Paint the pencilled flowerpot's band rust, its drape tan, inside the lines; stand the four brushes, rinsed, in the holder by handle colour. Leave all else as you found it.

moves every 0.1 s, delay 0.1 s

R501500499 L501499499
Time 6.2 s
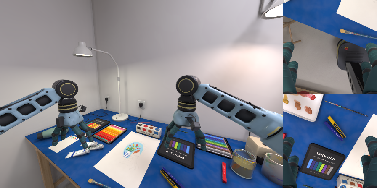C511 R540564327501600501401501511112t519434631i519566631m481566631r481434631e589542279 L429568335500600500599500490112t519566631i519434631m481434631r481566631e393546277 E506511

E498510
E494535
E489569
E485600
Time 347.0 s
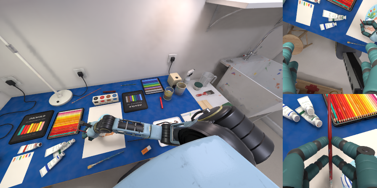C549 R419642300427568504506500600002t519491632i519510631m481511631r481491631e536612288 L375548270501600500582500557112t519566631i519434631m481434631r481566631e384526202 E466549

R505501501
R505501501
R505500501
hold
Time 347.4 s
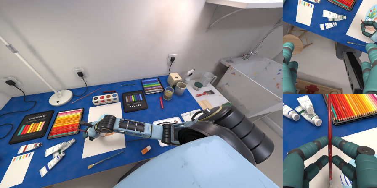C549 R421642301427568504506500600002t519491632i519510631m481510631r481491631e537613288 L375548270501600500582500557112t519566631i519434631m481434631r481566631e384526202 E466549

hold
hold
hold
R502500500
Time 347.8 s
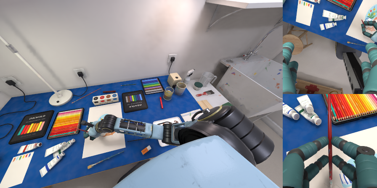C549 R421642301427568504506501600002t519491632i519510631m481510631r481491631e538613288 L375548270501600500582500557112t519566631i519434631m481434631r481566631e384527202 E466549

R504500501
R505500501
R505500501
R505500501
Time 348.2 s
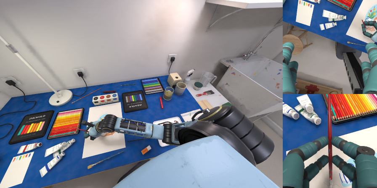C549 R422642301427568504506501600002t519491632i519510631m481510631r481491631e539613288 L375548270501600500582500557112t519566631i519434631m481434631r481566631e384527202 E466549

R504499501
R503499501
hold
hold
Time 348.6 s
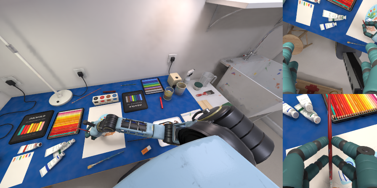C549 R423642301427568504506501600002t519491632i519510631m481510631r481491631e539613288 L375548270501600500582500557112t519566631i519434631m481434631r481566631e384527202 E466549

hold
hold
R501499500
R501498500
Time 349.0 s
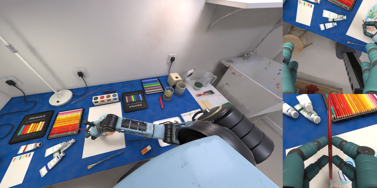C549 R423642301427568504506500600002t519491632i519510631m481510631r481491631e539613288 L375548270501600500582500557112t519566631i519434631m481434631r481566631e384527202 E466549

R501496500
R501495499
R502494499
R504492499
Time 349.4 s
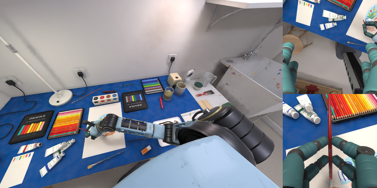C549 R423641301427568504506501600002t519491632i519510631m481510631r481491631e539613289 L375548270501600500582500557112t519566631i519434631m481434631r481566631e384527202 E466549

R507489499
R510487500
R514487501499500501500
R518488503499501502500
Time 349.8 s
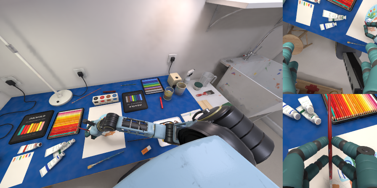C549 R425637301427568504506501600002t519491632i519510631m481510631r481491631e542613289 L375548270501600500582499557112t519566631i519434631m481434631r481566631e385527202 E466549

R520490505497502502500
R522492506497503503500
R523494507496503503500
R524495509496504504500
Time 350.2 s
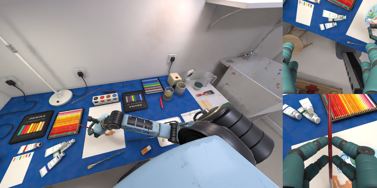C549 R431634303425566504508504600002t519491632i519510631m481510631r481491631e549613289 L375548270501600500582499557112t519566631i519434631m481434631r481566631e384527202 E466549

R525495510496503504500e526499504
R525496512496504504500
R526497512496503503500
R526496512496503503500
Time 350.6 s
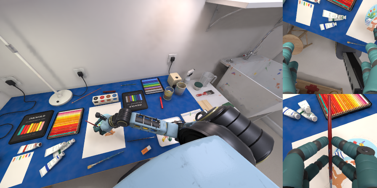C549 R439633307422563504512509599002t519491632i519510631m481510631r481491631e558612289 L375547270501600500582499557112t519566631i519434631m481434631r481566631e384527202 E466549

R526496512496503504500
R527497512496504504500
R526498512496504504500
R526499511496504503500
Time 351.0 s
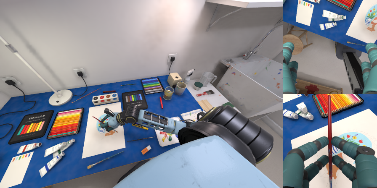C549 R448631311420560504516514598002t519491632i519510631m481510631r481491631e567610289 L375547270501600500582499557112t519566631i519434631m481434631r481566631e384526202 E466549

R526499510496503503500
R526499509495503503500
R526499508495503503500
R525499508495503503500
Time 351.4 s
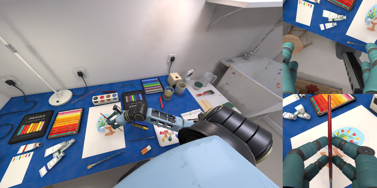C549 R456631314418557504519520596002t519491632i519510631m481510631r481491631e576606289 L375547270501600500582499557112t519566631i519434631m481434631r481566631e384526202 E466549

R525500509495503504500e525483504
R525500511495503504500
R525500511495503503500
R525499510496503503500
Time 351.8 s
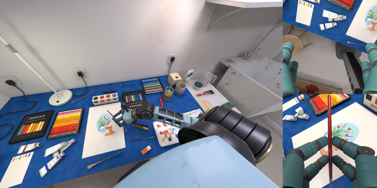C549 R464631318416554504521527594002t519491632i519510631m481510631r481491631e584601290 L375547270501600500582500557112t519566631i519434631m481434631r481566631e384526202 E466549

R525499510496503503500
R526500510496503503500
R525501510495502503500
R524501510495503503500
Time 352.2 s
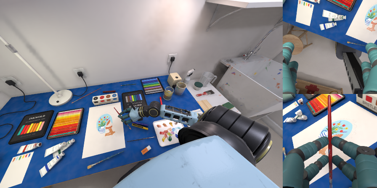C549 R473631321414551504523532592002t519491632i519509631m481510631r481491631e592594292 L375547270501600500582500557112t519566631i519434631m481434631r481566631e384526202 E466549

R523500510495503504500
R523499508495503504500
R524499507495503503500
R524499507495503503500
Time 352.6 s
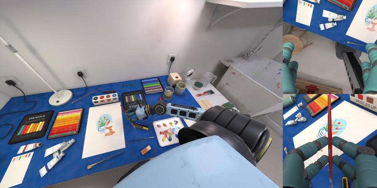C549 R480631324412548503525538589002t519491632i519509631m481510631r481491631e598586293 L375547270501600500582500557112t519566631i519434631m481434631r481566631e384526202 E466549

R525500508495503503500
R526501509496503503500
R526501510496503503500
R526501511495503503500
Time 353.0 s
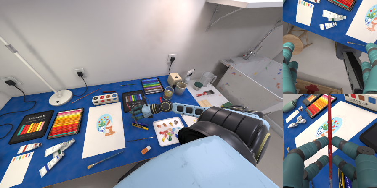C549 R489631327411545504526544586002t519491632i519509631m481510631r481491631e602582289 L375547270501600500582500557112t519566631i519434631m481434631r481566631e384526202 E466549

R526501510495503504500
R526501509495503504500
R525500507496502504500
R524500507496502503500
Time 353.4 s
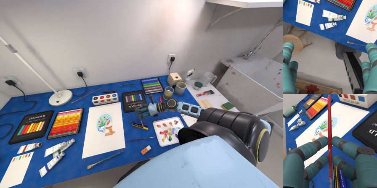C549 R497631331409542504527550582002t519491632i519509631m481510631r481491631e603584281 L375547270501600500582500557112t519566631i519434631m481434631r481566631e384526202 E466549

R524500507496502503500
R525501508496502502500
R526501508497501502500
R527502508497501502500
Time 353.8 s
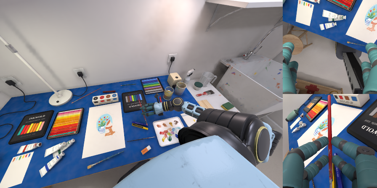C549 R505631334408539504527555579002t519491632i519509631m481510631r481491631e604585276 L375547270501600500582500557112t519566631i519434631m481434631r481566631e384526202 E466549

R527503507497501503500
R526504506496502503500e501500492
R526504505496502503500
R525504504
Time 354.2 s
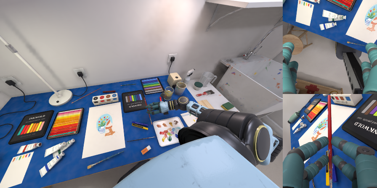C549 R514632336407536504527559576002t519491632i519509631m481510631r481491631e604585273 L375547270501600500582500557112t519566631i519434631m481434631r481566631e384526202 E466549

R525505504497501502500
R525506505497501503500
R525506505496501503500
R526505504496501503500
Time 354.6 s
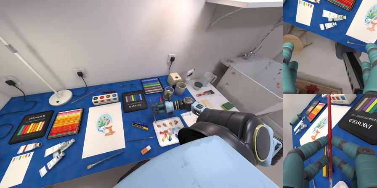C549 R523634338406534504526562574002t519491632i519509631m481510631r481491631e604586271 L374547270500600500582500557112t519566631i519434631m481434631r481566631e384526202 E466549

R526505504497501502500
R525505505497501502500
R518503504
hold
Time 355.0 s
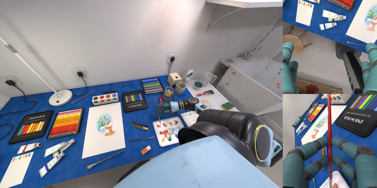C549 R531635340405531504525566571002t519491632i519509631m481510631r481491631e603587271 L375547270500600500582500557112t519566631i519434631m481434631r481566631e384526202 E466549

Ri500492497r500507497
hold
hold
hold
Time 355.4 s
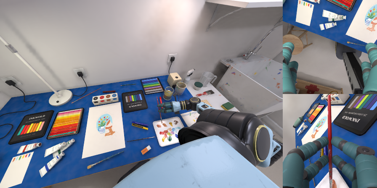C549 R533636340405531504525566570002t519491632i519510631m481510631r481491631e603587271 L374547270500600500582500557112t519566631i519434631m481434631r481566631e384526202 E466549

hold
R499500499
hold
hold
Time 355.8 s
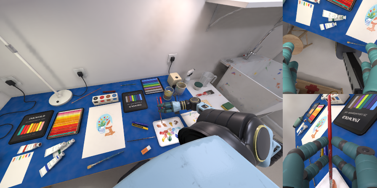C549 R532636340405531504525566570002t519491631i519510631m481510631r481491631e603587271 L374547270500600500582500557112t519566631i519434631m481434631r481566631e384526202 E466549

hold
hold
R507502500499501500500
R513504502
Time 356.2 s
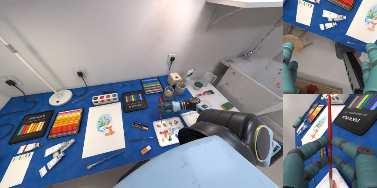C549 R532636340405531504525566570002t519491632i519510631m481510631r481491631e603587271 L374547270500600500582500557112t519566631i519434631m481434631r481566631e384526202 E466549

R516505503
R514504503
R511503502
R508502501499500500500
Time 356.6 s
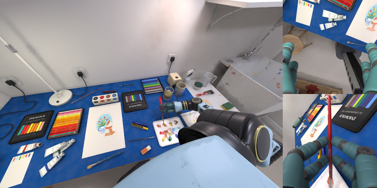C549 R537638341405531505525567570002t519491631i519510631m481510631r481491631e603587271 L375547270500600500582500557112t519566631i519434631m481434631r481566631e384526202 E466549

hold
hold
hold
hold
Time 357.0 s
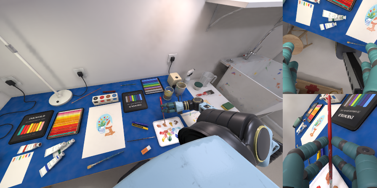C549 R539638342405531504525568569002t519491631i519510631m481510631r481491631e603587271 L374547270500600500582500557112t519566631i519434631m481434631r481566631e384526202 E466549

R500502502
R499504503
R499505504
R499505502
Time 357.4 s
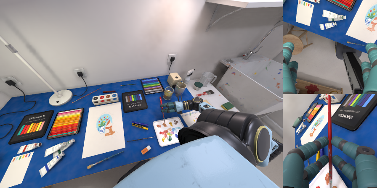C549 R538639343405531504525568569002t519491631i519510631m481510631r481491631e602588273 L374547270500600500582500557112t519566631i519434631m481434631r481566631e384526202 E466549

hold
hold
R499500499
R498499499
